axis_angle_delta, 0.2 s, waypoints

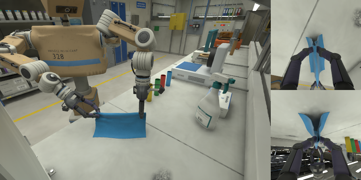R 468 199 83, 17 73 -66, -97 22 -1, 0, tips 0 -3 147, 0 13 148. L 507 401 96, 11 -3 -99, 97 -21 12, 0, tips 0 5 146, 0 -9 146. Camera 920 331 460, -86 9 -49, 11 99 -1

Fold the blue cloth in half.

right position: -4.0 0.4 0.0; rotation: 0.03 -0.93 0.36 1.5; thumb: 0.0 1.8 -1.0; index: 0.0 -2.7 -1.3
left position: -4.0 0.4 0.0; rotation: 0.20 0.98 -0.04 1.7; gripper: 0.0; thumb: 0.0 -3.2 -2.3; index: 0.0 4.4 -3.4
